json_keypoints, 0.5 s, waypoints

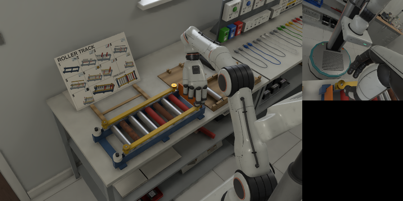R 547 -197 154, -1 -1 -100, -86 51 1, 33, tips 21 40 176, 34 94 178, 9 94 178, -14 57 94, -31 56 84. Base. Camera -125 565 1106, 58 -42 -70, -59 -81 0
{"arm": {"points": [548.8, -196.4, 274.1, 570.3, -211.0, 154.0, 524.4, -183.7, 154.3], "thumb": [21.1, 39.5, 176.4], "index": [33.7, 94.3, 177.9], "middle": [8.8, 94.1, 177.6], "ring": [-14.2, 57.0, 93.9], "little": [-30.5, 55.8, 84.4]}, "base": [0.0, 0.0, 0.000]}

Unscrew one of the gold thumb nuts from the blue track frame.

{"arm": {"points": [548.1, -209.7, 266.8, 567.0, -229.2, 146.8, 528.8, -190.7, 146.8], "thumb": [21.4, 39.2, 176.6], "index": [33.7, 94.8, 178.0], "middle": [8.8, 93.8, 177.8], "ring": [-14.3, 57.1, 94.1], "little": [-30.0, 55.6, 85.0]}, "base": [0.1, -0.2, 0.000]}
